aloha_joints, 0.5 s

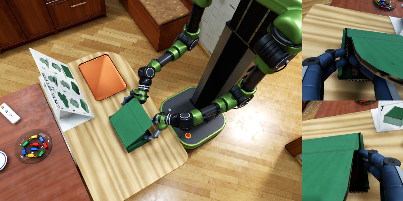R joints -13 -5 100 49 -47 64, 596 -57 117, 79 8 -60, 3 -100 -8, 0, tips 0 3 141, 12 18 145, -12 17 145. L joints -4 -9 105 54 -55 57, 577 108 119, 79 -9 -61, -5 -100 8, 5, tips 0 1 142, 12 -22 146, -12 -21 146. Torso joints 638. Base. Camera 848 448 1319, -30 -36 -88, -85 53 7
[-0.070, -0.153, 1.826, 0.948, -0.958, 1.000, 0.04, 0.000, 0.001, 0.142, 0.012, -0.022, 0.146, -0.012, -0.021, 0.146, -0.222, -0.091, 1.752, 0.863, -0.812, 1.111, 0.00, 0.000, 0.003, 0.141, 0.012, 0.018, 0.145, -0.012, 0.017, 0.145, 0.638, 0.000, 0.000, 0.000]

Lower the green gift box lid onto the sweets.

[0.209, -0.001, 1.908, 1.070, -1.525, 1.162, 0.06, 0.000, 0.005, 0.146, 0.012, -0.016, 0.147, -0.012, -0.023, 0.147, -0.220, -0.086, 1.744, 0.868, -0.817, 1.109, 0.00, 0.000, 0.014, 0.134, 0.012, 0.006, 0.141, -0.012, 0.006, 0.141, 0.638, 0.000, 0.000, 0.000]
